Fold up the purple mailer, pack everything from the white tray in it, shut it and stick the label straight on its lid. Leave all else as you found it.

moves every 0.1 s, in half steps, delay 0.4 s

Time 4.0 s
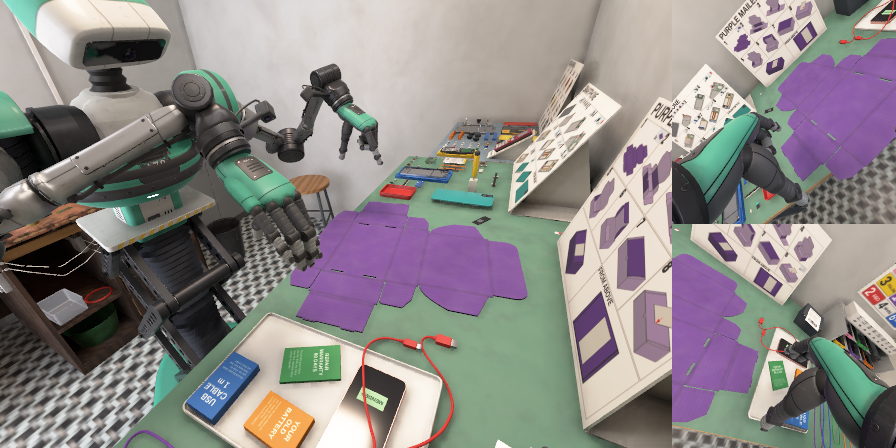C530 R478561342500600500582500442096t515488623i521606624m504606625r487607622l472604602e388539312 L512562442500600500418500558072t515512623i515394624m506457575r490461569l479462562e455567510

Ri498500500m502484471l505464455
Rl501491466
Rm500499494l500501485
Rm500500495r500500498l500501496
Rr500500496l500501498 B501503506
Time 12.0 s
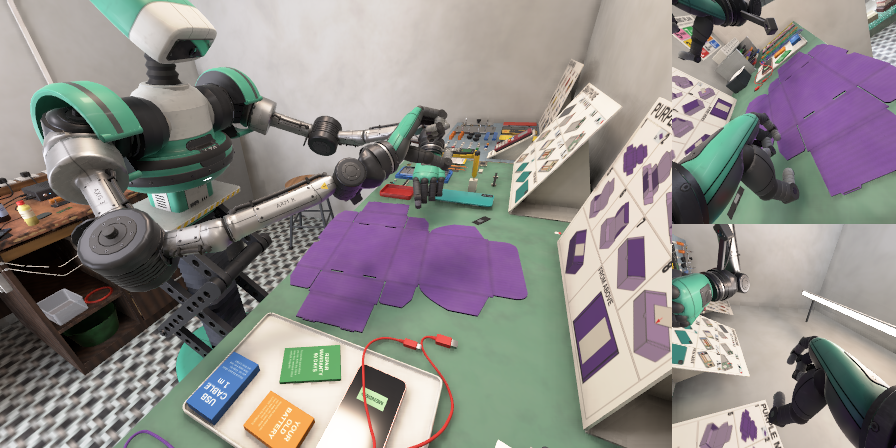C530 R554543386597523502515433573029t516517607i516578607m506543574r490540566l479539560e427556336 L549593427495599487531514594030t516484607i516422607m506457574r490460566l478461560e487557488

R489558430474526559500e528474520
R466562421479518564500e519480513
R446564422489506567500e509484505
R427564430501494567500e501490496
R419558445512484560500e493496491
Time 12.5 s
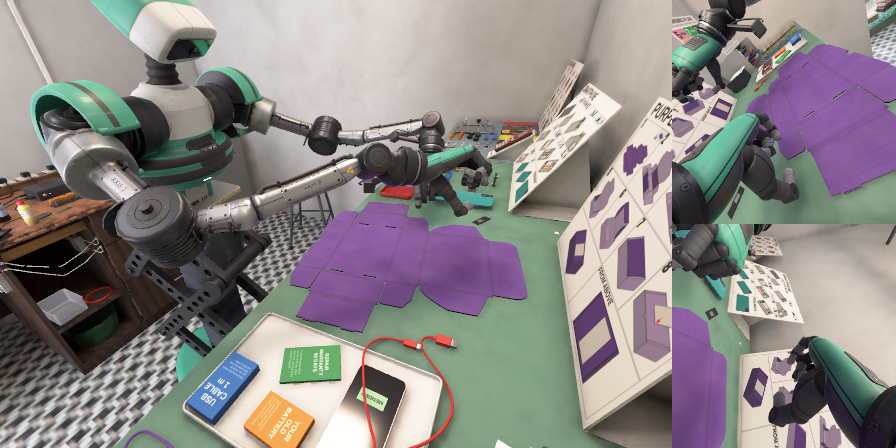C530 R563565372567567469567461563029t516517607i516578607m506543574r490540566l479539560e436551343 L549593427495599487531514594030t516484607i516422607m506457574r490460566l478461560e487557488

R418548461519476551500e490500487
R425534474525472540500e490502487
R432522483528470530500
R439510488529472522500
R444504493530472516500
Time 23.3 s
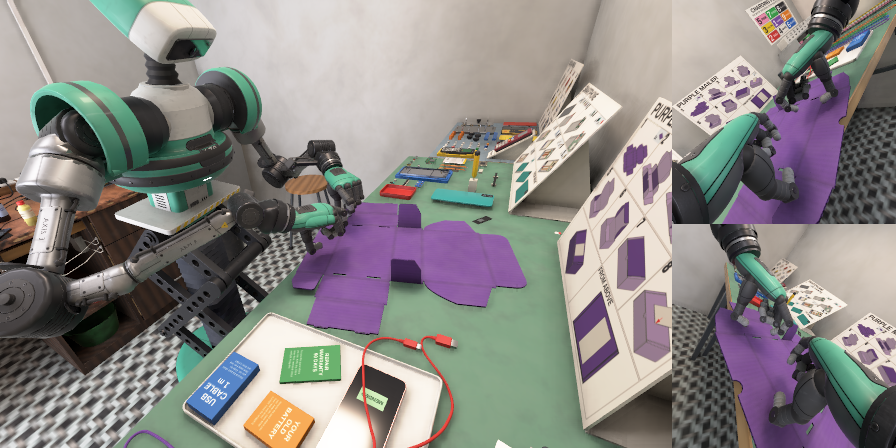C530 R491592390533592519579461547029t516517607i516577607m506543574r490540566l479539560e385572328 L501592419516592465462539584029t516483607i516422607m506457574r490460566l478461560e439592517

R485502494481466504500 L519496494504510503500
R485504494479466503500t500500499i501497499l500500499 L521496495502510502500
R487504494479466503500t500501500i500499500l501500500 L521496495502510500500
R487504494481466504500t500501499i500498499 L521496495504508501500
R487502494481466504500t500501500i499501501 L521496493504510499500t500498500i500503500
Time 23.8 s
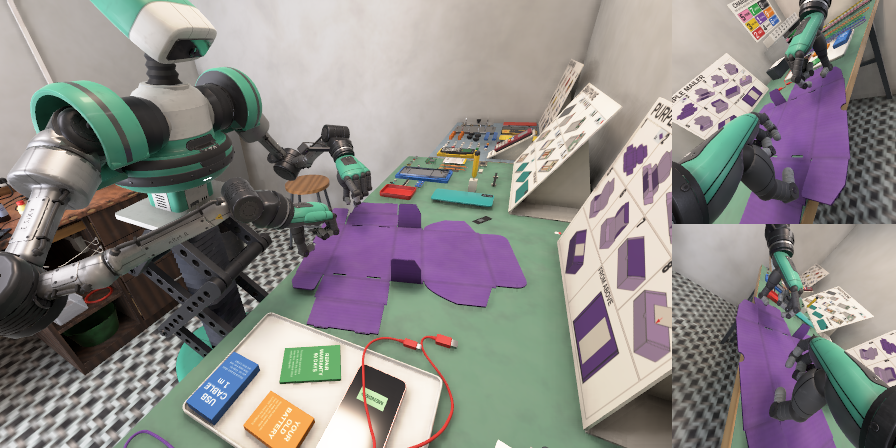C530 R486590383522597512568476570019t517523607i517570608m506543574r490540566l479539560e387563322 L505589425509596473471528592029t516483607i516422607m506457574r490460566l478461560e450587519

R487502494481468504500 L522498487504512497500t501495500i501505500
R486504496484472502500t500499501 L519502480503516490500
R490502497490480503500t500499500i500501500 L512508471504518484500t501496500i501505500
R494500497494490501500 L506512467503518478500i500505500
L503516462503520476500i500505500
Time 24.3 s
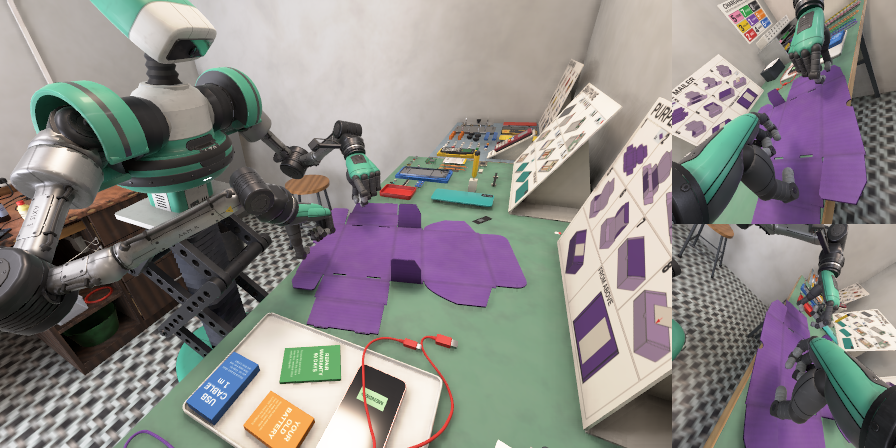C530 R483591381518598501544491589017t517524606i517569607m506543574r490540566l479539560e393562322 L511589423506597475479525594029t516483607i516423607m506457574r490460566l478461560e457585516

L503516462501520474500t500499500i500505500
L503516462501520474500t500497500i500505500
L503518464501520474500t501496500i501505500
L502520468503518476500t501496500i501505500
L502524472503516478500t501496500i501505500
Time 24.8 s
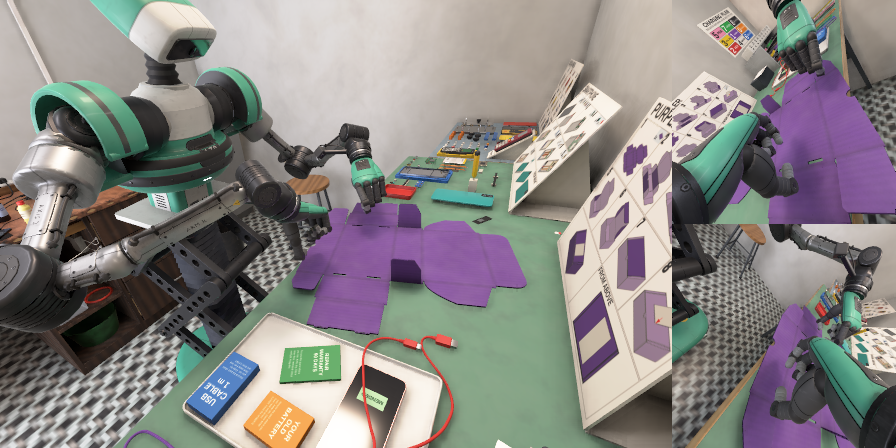C530 R481592380517598495530500595018t517524606i517570608m506543574r490540566l479539560e396561322 L514591416516596477497524597019t517477607i517431608m506457574r490460566l478461560e461584511

L502532482502510486500t500497500i500505500
L501540492499506494500t500496499i500505500
L498546498t500496500i500505500
L498544500t500496500i501505500
L498540500t501498502i500505500
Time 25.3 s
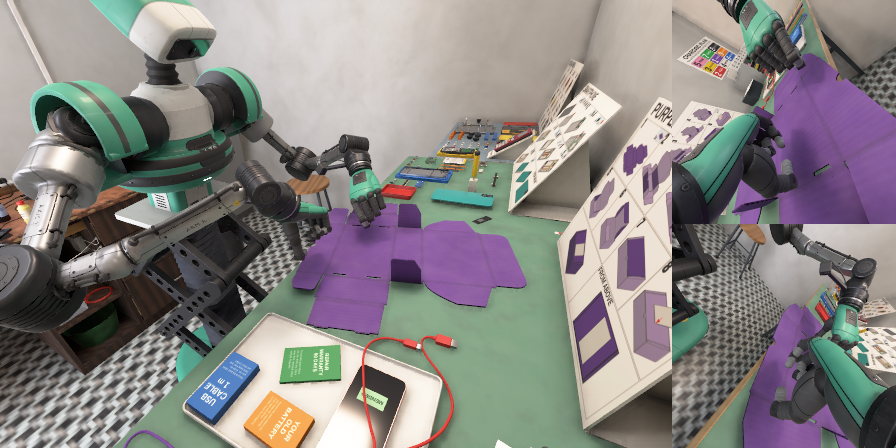C530 R481592380517598495530500595018t517524606i517570608m506543574r490540566l479539560e396561322 L515596408532592476518520596010t518472607i518439608m506457574r490460566l478461560e463584507

Lt502498503
Lt503497503i501505500
L498538500504500503500
Lt502498503
hold
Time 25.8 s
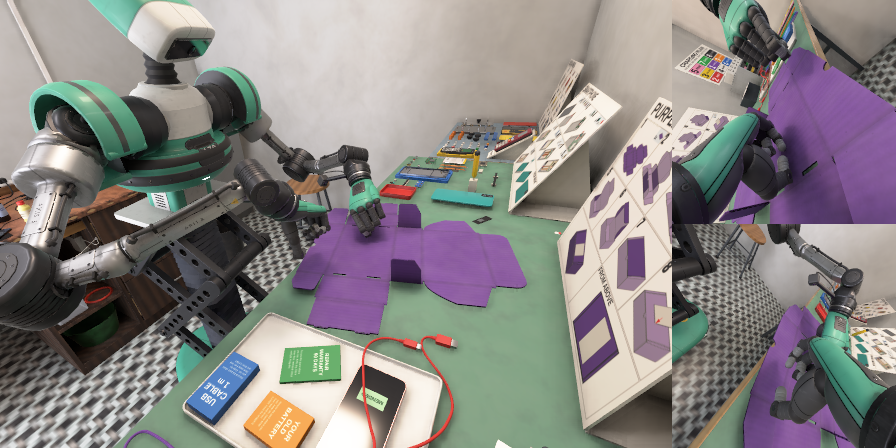C530 R480591381517598495530500595018t517524606i517570608m506543574r490540566l479539560e396561322 L516601407535590473521520596000t515466604i519444608m506457574r490460566l478461560e461585507

Lt502499502i500501501
Lt502499502i499499501
R504500499
R506500499 Lt502499503i499498502
Li499498502
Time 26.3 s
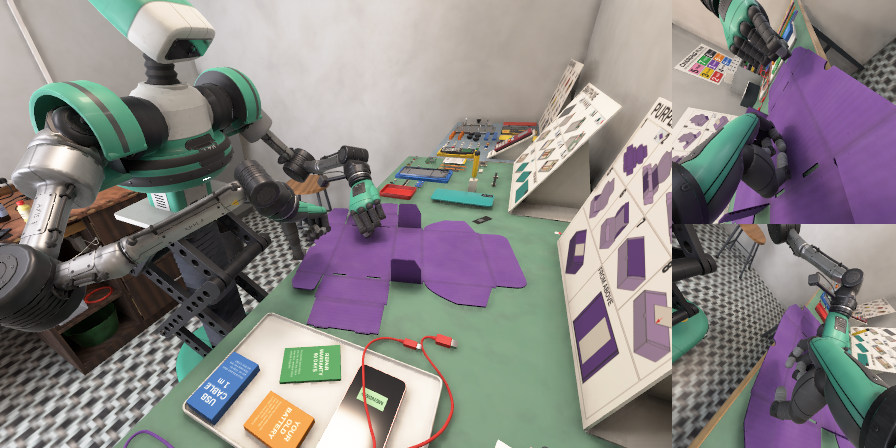C530 R480592380517598495531500595018t517524606i517570608m506543574r490540566l479539560e396561322 L516601406535590474521520596000t515461604i519446607m506457574r490460566l478461560e461585507

hold
L496534499t502500503i499498502
Li499498502
Li499497503
R504502484504498503500t499495501i499505500 Lt503500504
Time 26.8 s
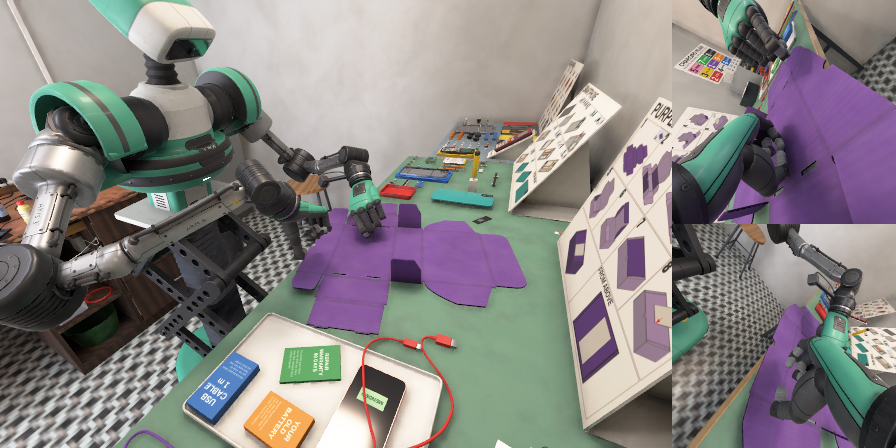C530 R481591380517598495530500595018t517524606i517570608m506543574r490540566l479539560e396561323 L516602407535590474521520596000t515458603i519443605m506457574r490460566l478461560e461585507

R503506462509496507500t499492501i499507500
R503508444515496510500 Lt503505503
R504510438517496512500t500497500 Lt504498500i501505499m500500499r500500499l500500499
R504510438519494513500 Lt505491496i502511496m500500497r500500497l501500497
R504510438517494512500 Lt505486493i503515493m500500497
R503518450513496510500 Lm500500497r500500497l501499497
R502532472507498507500 Lt505488493m500500497r500500497
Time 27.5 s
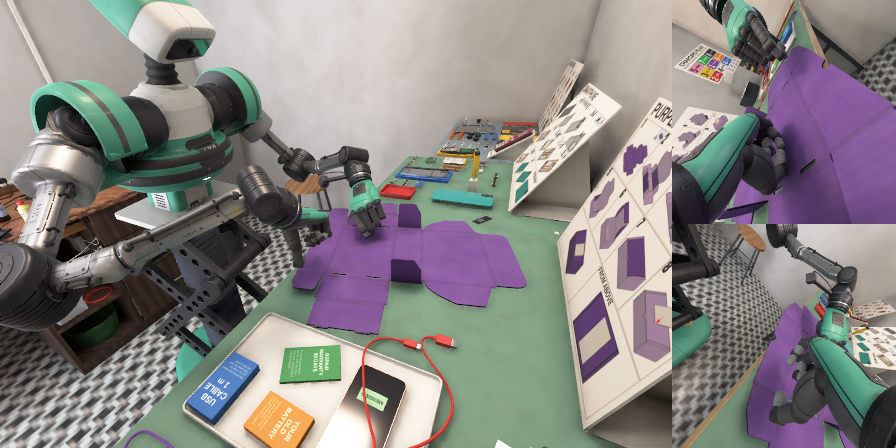C530 R481592375513599500529496596028t516517607i516577608m506543574r490540566l479539560e394561322 L516602407535590474521520596000t515456603i519441605m506457574r490460566l478461560e461585507

R503534496503498504500 Lm500500497r500500497l500500498
R508520517 Lm500500497r500500497l500500498
R509504521 Lm500500497l500500498
Lm500500497r500499497l500499498
R504488513506502499500 Lm500500497l500499498
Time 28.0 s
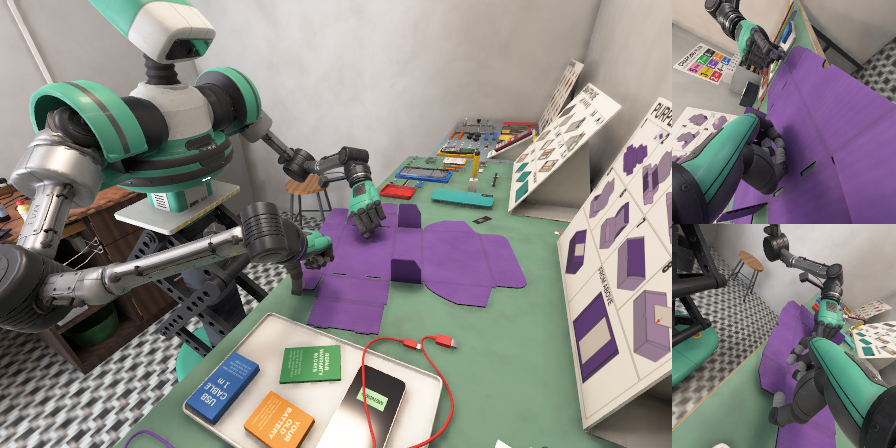C530 R480596363504599513526486596029t516516607i516577608m506543574r490540566l479539560e394561322 L516602406535590474521520596000t515454602i519444604m506457570r490460562l479460556e461585507

R508468519515506496500t499504498 Lm500499498l500499498
R510452530523510493500 Lm500499498r499499499
R513450542529510492500t499506498e490504501 Lm500499499
R517462555531508492500t498506498e493512505 Lr500499499
R520476561529506492500 Lr500498499
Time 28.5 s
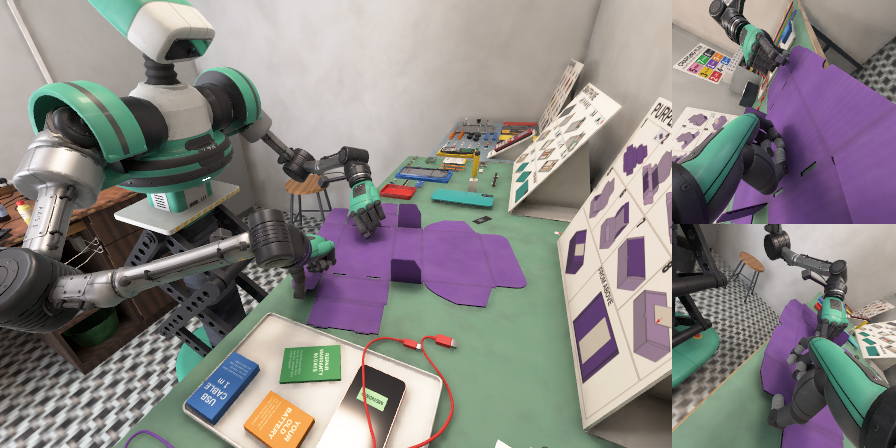C530 R481598365504599514526485595033t517513608i516577608m506543574r490540566l479539560e395563323 L516602406535590474521520596000t515455602i519444604m506457565r490459557l479459552e461585507

R521494557521512493500t499502499
R520500545513522496500
R518510535506530497500t500499500
R517516526504534499500
R514518518502536498500
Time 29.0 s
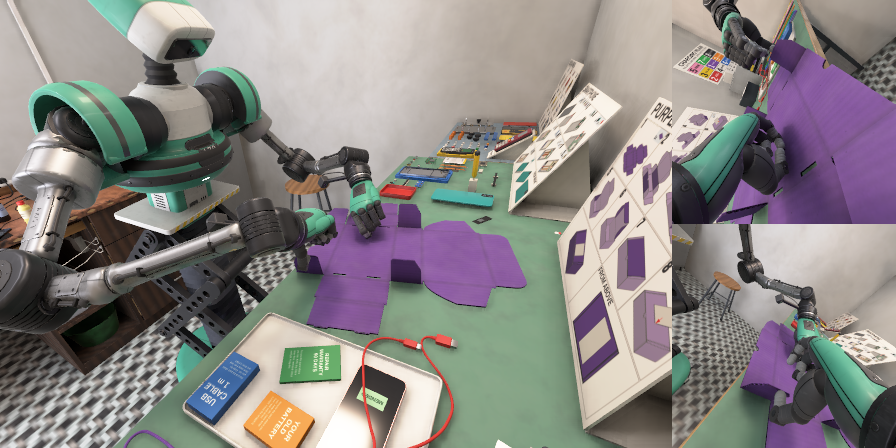C530 R484587375512593534531464588027t515518606i516577608m506543574r490540566l479539560e394564324 L516602406535590474521520596000t515454602i519444604m506455563r490458556l478458551e461585507

R513520512500538500500t501498500
R513522510500538500500
R513526508500538500500t501498501
R511528511498536502500
R510530513498536502500t500498500
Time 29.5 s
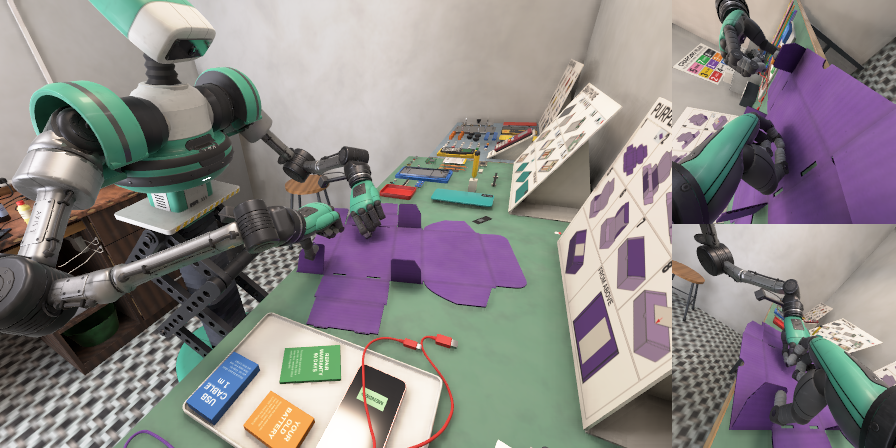C530 R488588384523591535550458576027t515518606i516577608m506543574r490540566l479539560e389567324 L516602406535590474521520596000t515454602i519444604m506455563r490457556l478458551e461585507

R506512499498528502500
R497482473e486476484
R493464449495500507500
R489472444490488515500
R492486457490484515500t499500500
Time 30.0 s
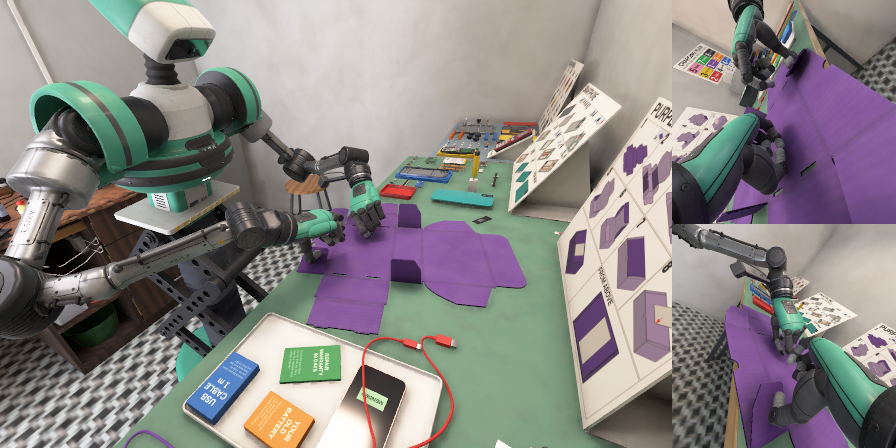C530 R491594386532591525572459557029t516516607i516577608m506543574r490540566l479539560e384567324 L516602406535590474521520596000t515454602i519444604m506455563r490457556l478458551e461585507

R497494479
R501498494497496504500
hold
Rt501500500
R508502497500498500500 L496526503503500504500
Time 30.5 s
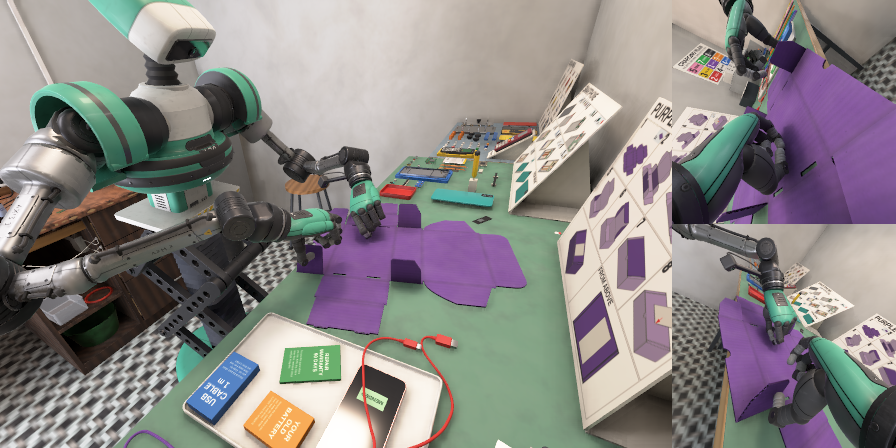C530 R489590377526595520574467558030t516516607i516577608m506543574r490540566l479539560e383560320 L516602406535590474521520596000t515454602i519444604m506455563r490457556l478458551e461585507

R534498490497488504500 L494498513504500513500t504493497i502509497m500500502r500501502l500500501
R561496484493476507500t500502500i500497500 L492468527508498519500t503503502i500502501m500501507r500501504l500501503
R566496491490470503500t500505500i500495500 L489450539507498521500t502515504i498491503m500501507r500503507l501502507
R554500503486470496500i501495500 L480448544505500521500t500522503i497484502m500500506r500502507
R534508517483476488500t501505500i501495500 L470466546506502519500t499522503i497481501m500500505r500501505
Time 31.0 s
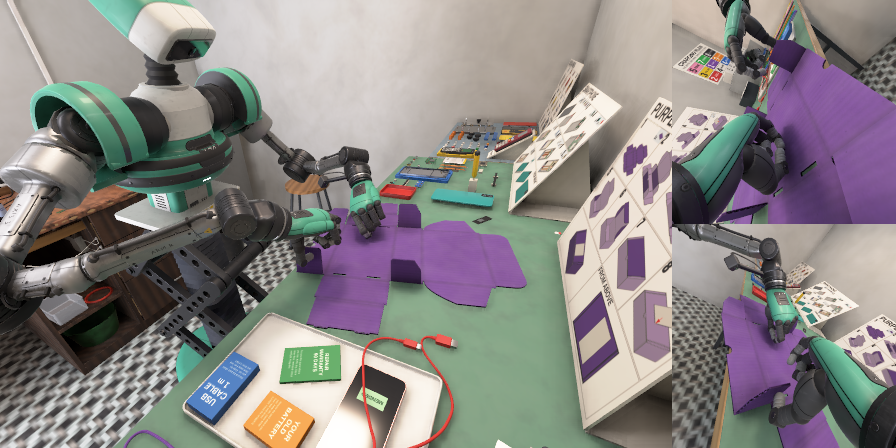C530 R489589376524595519573469560030t516516607i516577608m506543574r490540566l479539560e384559320 L516602406534590474521520596000t515454602i519444604m506455563r490457556l478458551e461585507

R523512523484480482500i501495500 L463482550506502517500t498516501i498486500m500500504l500500502
R517518526485480480500i500495500 L463492550508504517500r500500502e486496528
R518518529485480480500t500501500i500495500 L463494550508504517500r500500501
R522518529485480480500t500503499i500495500 L465492548508504517500t500501500
R523520527485482480500t501504500i501495500 L463494548506504517500
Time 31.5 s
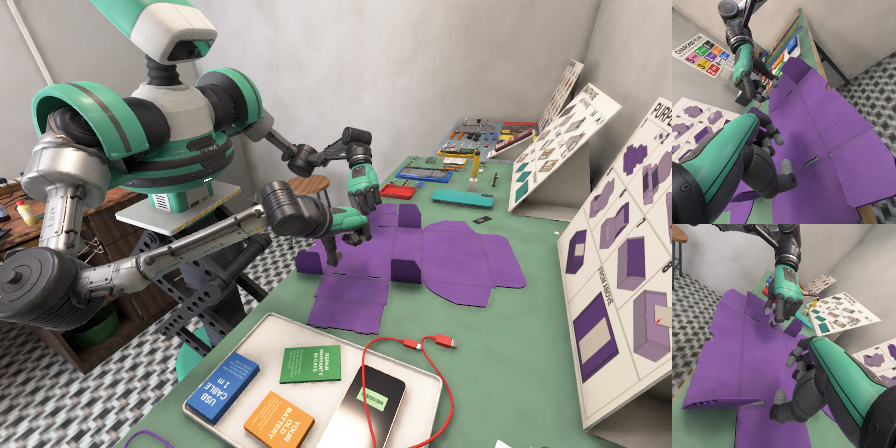C530 R502589375521597515558475578022t516521607i517571608m506543574r490540566l479539560e401564325 L511593415519596479517518597018t517475607i517430607m506456572r490460564l479461558e464582511

R519522525486482482500t501504500i501495500 L468494544506504517500
R515528520488484484500t501504500i501495500 L470498540506504515500
R510534513493490489500t500504500i500495500 L482502526
R503540504t500504500i500495500 L492510511501502504500
R500546500t500504500i501494500 L500512502
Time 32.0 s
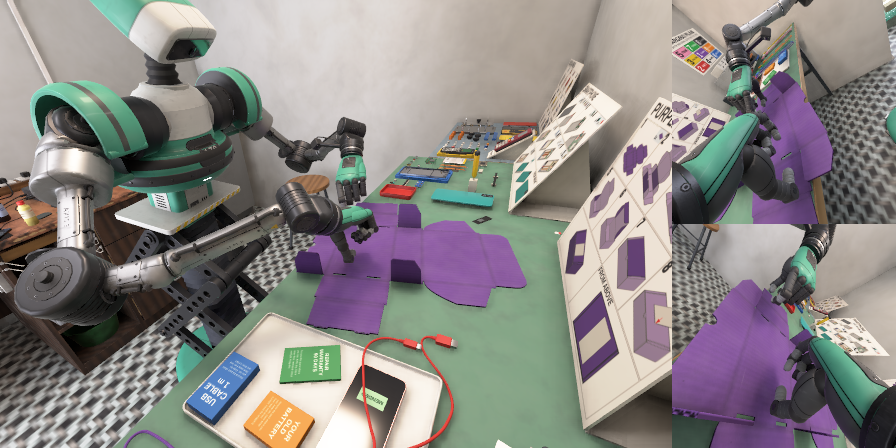C530 R507594381535593507539478589013t517525607i518564608m506543574r490540566l479539560e406567329 L501591428505599484518515597030t516484607i516422607m506456574r490460566l479461559e461580519

R500544500t500504499i501494499 L500512500
R500542502t501502502i501495499 L502510500
Rt501502503
Rt502502503
Rt502502503
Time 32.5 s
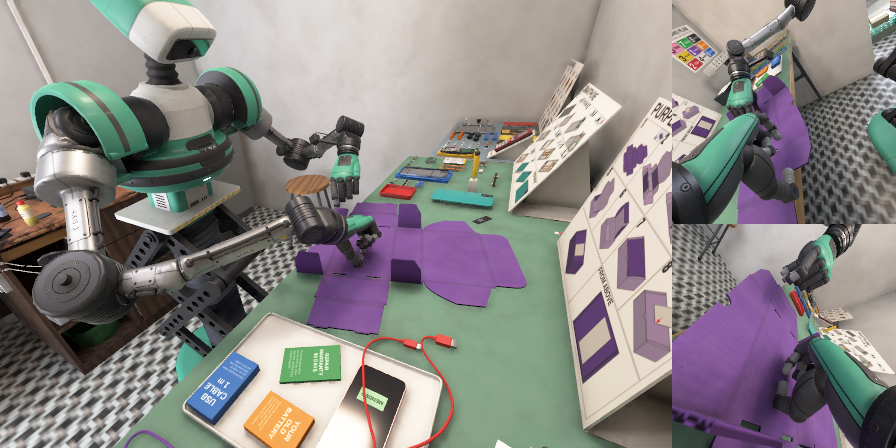C530 R510601384542590505531480593002t517533605i519556609m506543574r490540566l479539560e406570331 L497592434498599486519514597030t516484607i516422607m506456574r490460566l479461559e458580523

Rt502502503
Rt502502503
Ri499501502
Rt502501503 L506500497
Rt502501503i499502502
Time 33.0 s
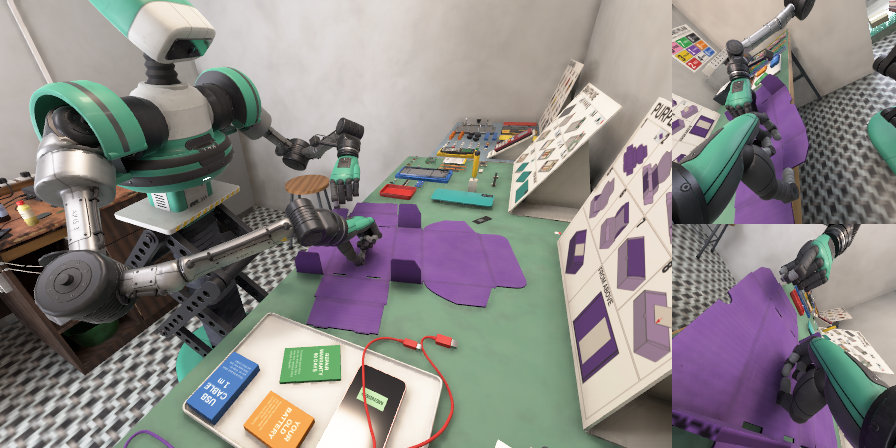C530 R510601384543590505531480593000t515538604i519554606m506543574r490540566l479539560e407570332 L497593434498599486519514597030t516484607i516422607m506456574r490460566l479461559e458580523

hold
Rt502501503i499502502
hold
Ri499502502
Rt503498502i500499501 L504512499
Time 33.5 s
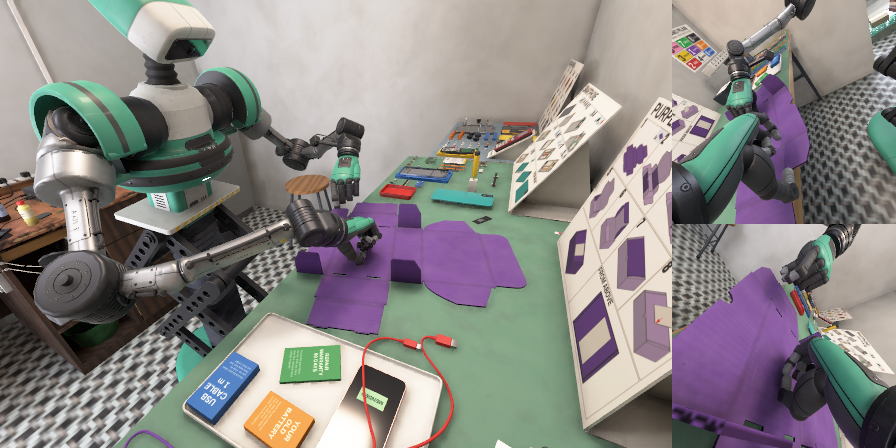C530 R510601384543590505531480593000t515542604i519555606m506543574r490540566l479539560e407570332 L497593434498599486519514597030t516484607i516422607m506456574r490460566l479461559e458580523

Rt504505498i501492498m500500497r500500498l500500498 L503530494
R497534504t505511493i503486493r500500497 L502534488
Rt505513492i503485492m500500497l500500497 L499520480
Rt505513493i503486493m500500497r500500497 L499504478
Rm500500497r500500497l501500498
Rm500500497r500500497l501501498 L498488488494498501500
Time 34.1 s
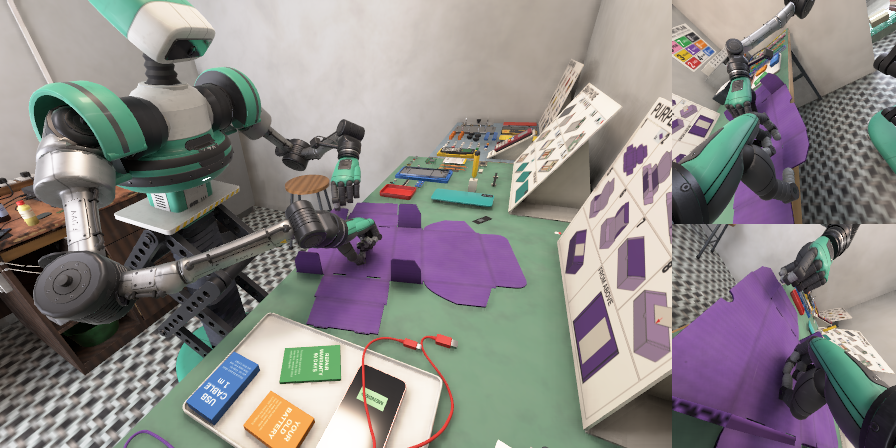C530 R510602384543590505531480593000t515544603i519556605m506543573r490540565l479539559e407570332 L497595433498599486519514597030t516484607i516422607m506456574r490460566l479461559e458580523

Rm500500497r500500497l500501498 L496466481483492504500t500498499
Rm500500497l500500498 L496452469475490505500
Rm500500497r500501497l500500498 L493454459469490506500t500497499
Rm500500497l500501498 L491466448469492506500t500497499
Rm500501498 L490480442473492504500
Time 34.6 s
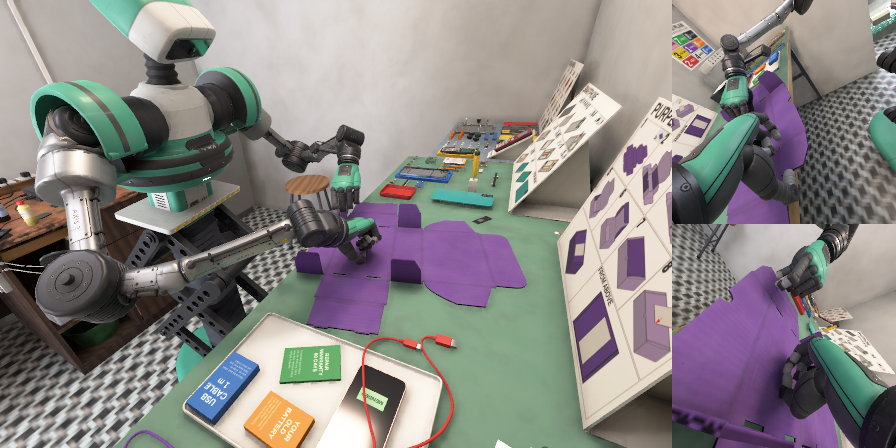C530 R511602384543590505531480593000t515545602i519555604m506544568r491540561l479540555e407570332 L497597431498599486518515597032t516486608i516422607m506456574r490460566l479461559e458581521

Rr499501499l500501499 L494492443479488503500
Rm500501499l500501499 L496502453488478500500
Rr499501499 L501512464494470501500
Rr500502499 L504516472498464500500e465522489
L507518479500464500500t500501500
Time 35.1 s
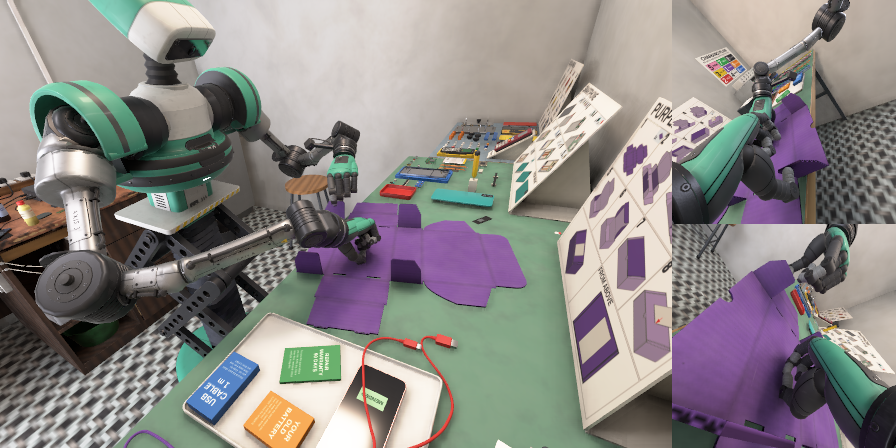C530 R511602384543590505531480593000t515545602i519555604m506544564r491541557l479541552e407570332 L495586420496593463510537592029t516483606i516422607m506456574r490460566l479461559e454585518

L506518483500464500500
L508520485500464500500
L508526485500462500500t500501500
L506528483502464500500
L507530481504464501500
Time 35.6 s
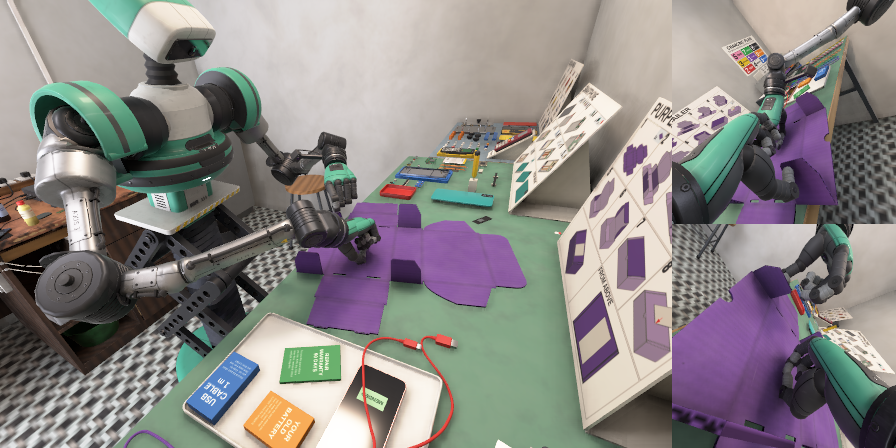C530 R511602384543590505531480593000t515545602i519555604m506545563r490543556l478542551e407570332 L495588411506591459487542590029t516483606i516422607m506456574r490460566l479461559e447591514

L508512497504472501500t500501500
L512482530506488501500
L515466552512506504500t501495500i501505501
L513474554520520505500
L507488541522528503500i500505500
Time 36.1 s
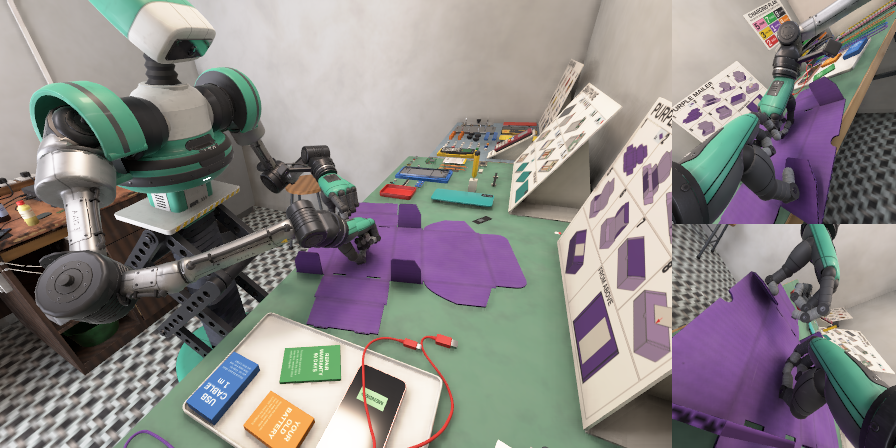C530 R511602384543590505531480593000t515545602i519555604m506545563r490543556l478542551e407570332 L497594408518591463460541582030t516484607i516422607m506456574r490460566l479461559e437596508

L501498526522532499500t500497500i500504500e546476518
L496502518521534497500
L494504511519534494500
L492506511519534494500t500502499i500501499
L492506511519534494500t500499499i500503499m500500499r500500499
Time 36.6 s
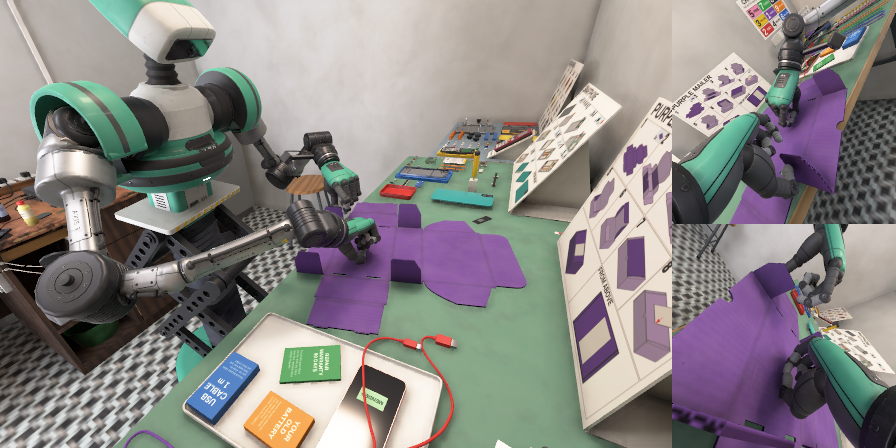C530 R511602384543590505531480593000t515545602i519555604m506545563r490543556l478542551e407570332 L498590418515595473464531588023t517479607i517427608m506456574r490460566l479461559e444592513

L492506513517534492500t500499500i500500499m499500500r500499500
L494504513517534492500t500499500i500501500m500501500r500499500
L494504513517534494500t501499500i500498500m500500501r500500501
L494504511519534494500
L495504509515526496500
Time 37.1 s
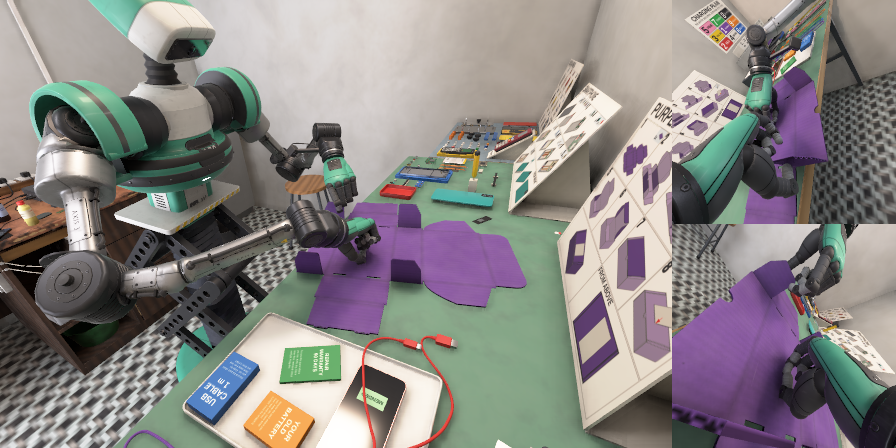C530 R510602384543590505531480593000t515545602i519555604m506545563r490543556l478542551e407570332 L496590422513598485492516598020t516478606i517431607m506456574r490460566l479461559e453587516

L497502504508514497500
hold
hold
R496536501 L502506500
R496540501 L502510500t500498500i500502500
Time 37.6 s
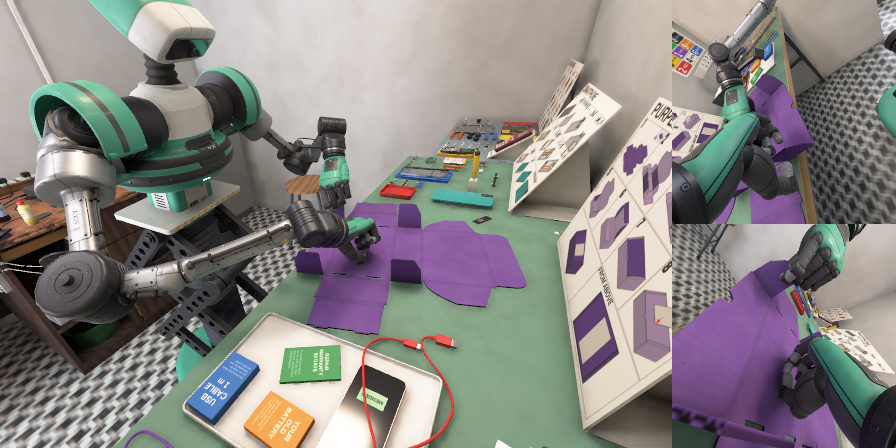C530 R510602384543590505531480593000t515545602i519555604m506545563r490543556l478542551e407570332 L494591426517598495521501598018t517476606i517430607m506456575r490460566l479460559e460582516

Lt500495500i500504500
Li500504500
Li500504500
Li500504500
Lt500499500i500504500
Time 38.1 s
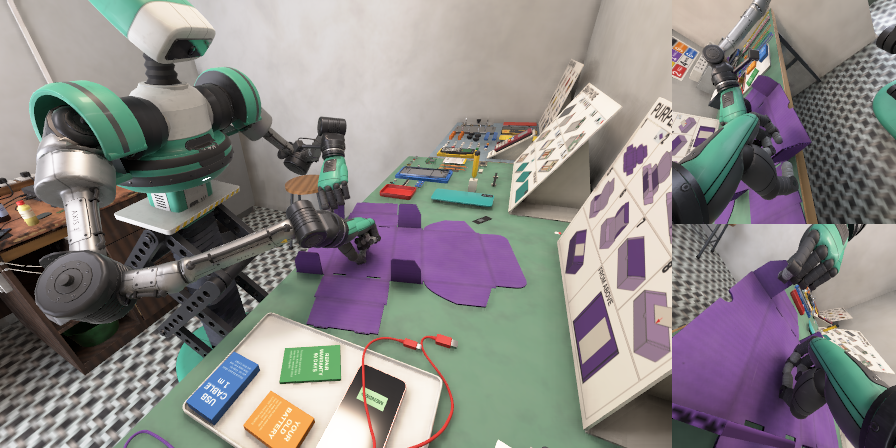C530 R511602384543590505531480593000t515545602i519555604m506545563r490543556l478542551e407570332 L494592426517598496522500597018t517476606i517430607m506456575r490460566l479460559e460582516

Lt500498500i500505500
Lt500497500i500505500
Lt500497500i500505500
Lt500497500i500505500
Lt500497500i500505500
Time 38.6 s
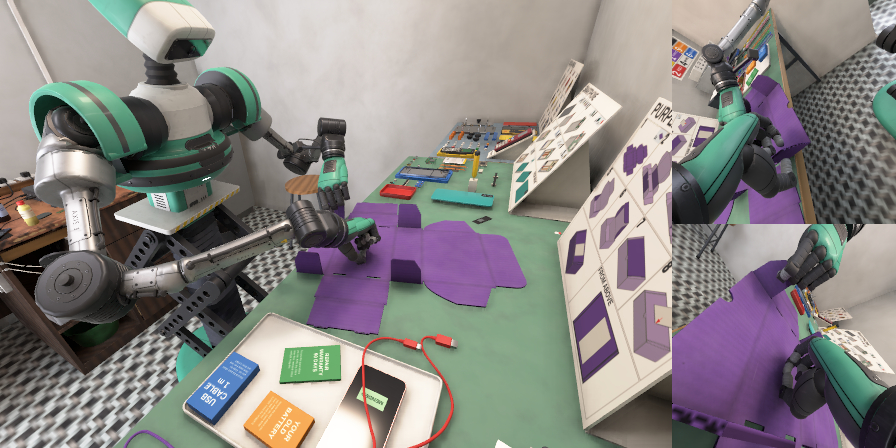C530 R511602384543590505531480593000t515545602i519555604m506545563r490543556l478542551e407570332 L493592426517598496522500597010t517471606i518436607m506456575r490460566l479460559e460582517

Lt500497500i500505500
Lt500497500i500505500
Lt500497500i500504500
Lt500497500
Lt501497498i501504497m500500499r500500499
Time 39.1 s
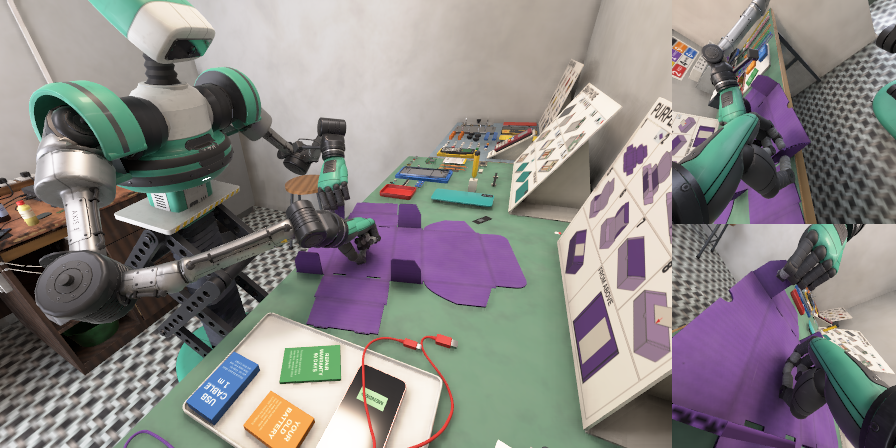C530 R511602384543590505531480593000t515545602i519555604m506545563r490543556l478542551e407570332 L493592426517598496522500597002t517466606i518443608m506456575r490460566l479460559e460582517

Lt502490493i503511492m500500497r500500497l500500498
Lt502484489i504517487m500500497
Lt502482488i504518486m500500497r500500497l501500497
Lt502482488i504519486m500500497r500500497
Lm500500497r500500497l501499498
Li504519486m500500497r500500497l500500498
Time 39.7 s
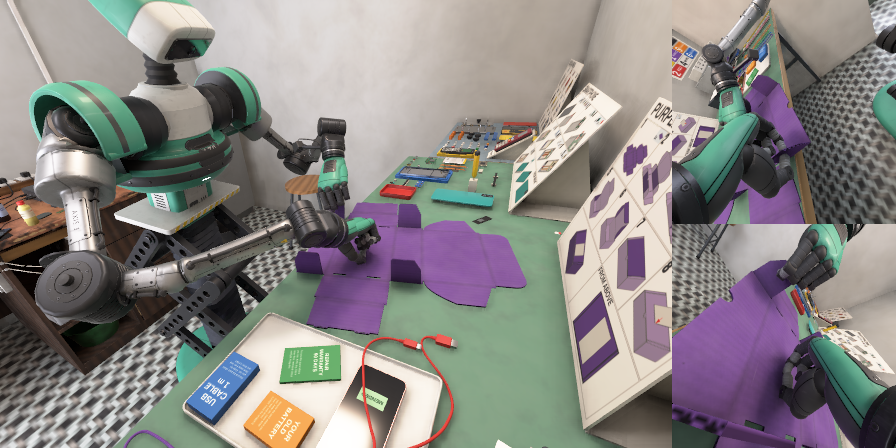C530 R511602384543590505531480593000t515545602i519555604m506545563r490543556l478542551e407570332 L493592426517598496522500597000t518463606i519447608m506456573r490460565l479460559e460582517

L508500501m500500497r500500497l500500498
L521492495502500502500
L538486485m500500497r500499498l500499498
L553488479503500504500
L559494478503500506500
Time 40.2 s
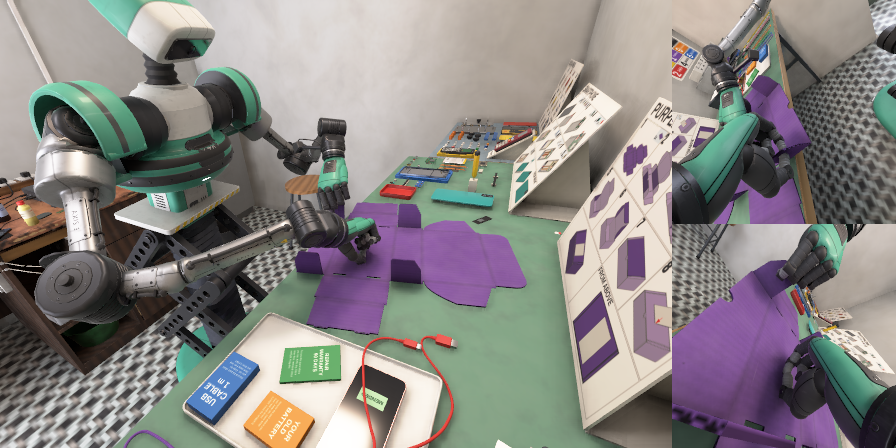C530 R511602384543590505531480593000t515545602i519555604m506545563r490543556l478542551e407570332 L493592426517598496523500597000t518462606i519447608m506456568r490460560l479460555e460582516

L561506478503502508500m500499498r499499498l500499498
L559518480501506508500
L557530483501506506500
L550538487501504504500i504517487r500498499
L534532488502502502500
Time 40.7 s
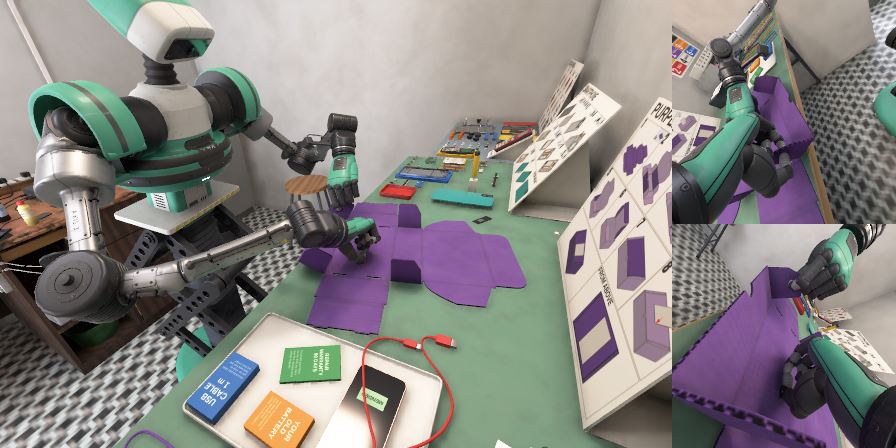C530 R511602384543590505531480593000t515545602i519555604m506545563r490543556l478542551e407570332 L500590422514599497523500597000t518462606i519448608m506456565r490459558l479459552e466580510

hold
hold
Lt499485491i503513490
Lt499495497i501505497
Lt500501500i500499500
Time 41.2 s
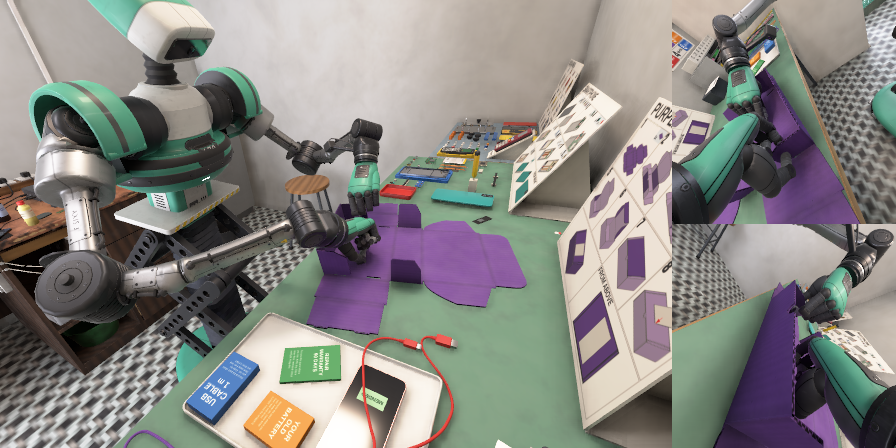C530 R511602384543590505531480593000t515545602i519555604m506545563r490543556l478542551e407570332 L511595419508600498528500596000t521463606i519449608m506455562r490457555l478458551e471578503

Lt500502500
Lt500502500i499498500
L506506499t500502500i500497500
Lt500505501i499493500m500500502r500501501l500501501
Lt498509499i499487500m500503505r500501502l501503503
Lt497510499i498487500m500500508r500502506l500501504
Lt497509501m500501509r500501504l500501503
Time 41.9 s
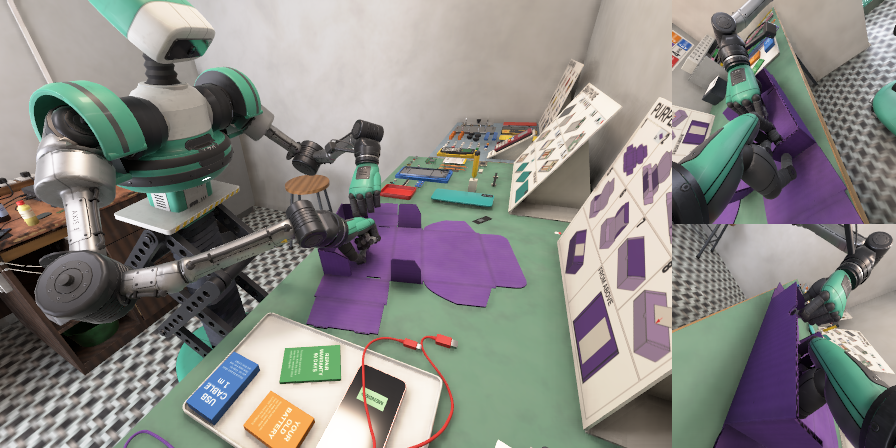C530 R511602384543590505531480593000t515545602i519555604m506545563r490543556l478542551e407570332 L511595419509600498528500596000t521465606i519448608m506455562r490457555l478458551e471578503

Lt498503501m500500507r500501507l501500505
Lt499498501
Ll501500504
Ll500500502
Lr500500501
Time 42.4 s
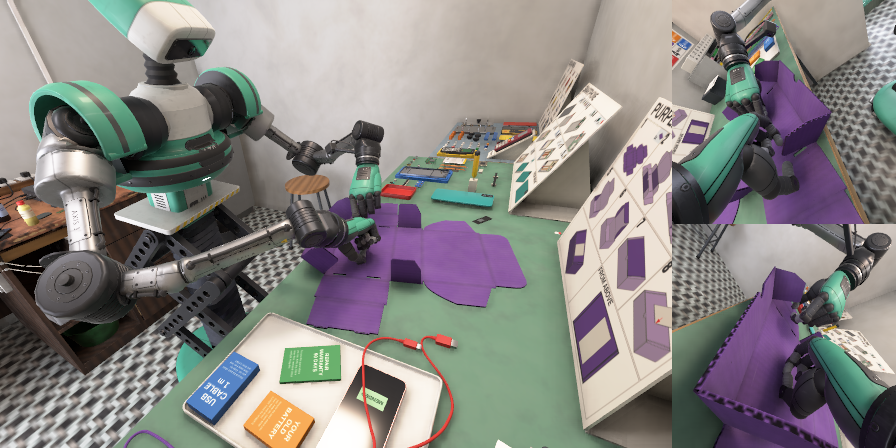C530 R511602384543590505531480593000t515545602i519555604m506545563r490543556l478542551e407570332 L511596419509600498528500596018t518477606i517433608m506456570r490459560l478460554e471578503

hold
L506500501
L523488507495496491500
L540478517490492485500t500503500i500497500
L543482542487492490500t499508500i499491500
L538496566489494505500t498508500i499491500e483504540
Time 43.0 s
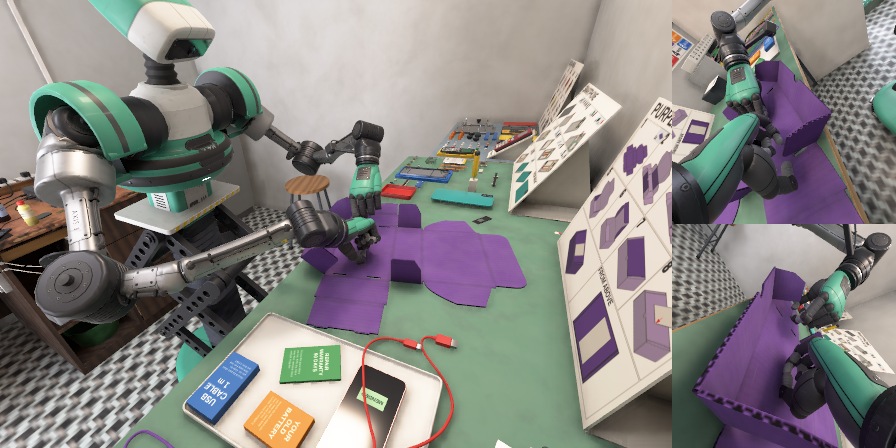C530 R511602384543590505531480593000t515545602i519555604m506545563r490543556l478542551e407570332 L511596419509600498528500596016t517475607i517432608m506457574r490459566l479461559e471578503

L529506585492494515500t499506500
L522512590495496522500
L520512591495498524500
L521510586495498522500
L515506554498498514500
